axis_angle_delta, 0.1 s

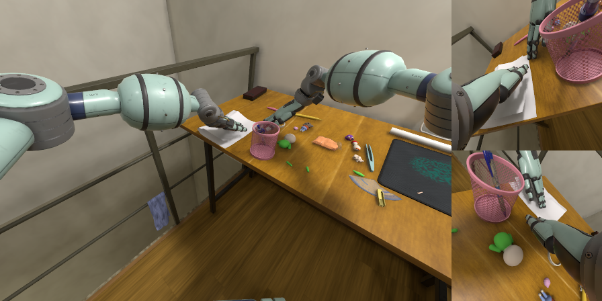R 678 -250 749, -10 -21 -97, 44 87 -23, 31, tips 55 104 74, 27 143 97, 4 156 98, -17 145 98. L 660 -33 730, 1 -1 -100, -85 53 -1, 30, tips 56 -104 75, 27 -143 97, 4 -153 103, -17 -142 101. Camera 130 -4 1123, 78 -3 -62, -4 -100 0

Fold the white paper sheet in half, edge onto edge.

right position: 0.0 -0.1 -0.5; rotation: -0.79 0.61 0.04 1.8; gripper: 2.9; thumb: 0.1 0.0 0.0; index: 0.0 0.0 0.0; middle: 0.0 -0.4 0.5; ring: 0.0 -0.1 0.1
left position: -0.1 0.1 -0.9; rotation: 0.49 0.87 0.01 0.9; gripper: 2.8; thumb: 0.0 0.1 0.1; index: 0.0 0.1 0.1; middle: 0.1 0.0 -0.1; ring: 0.0 -0.3 -0.4
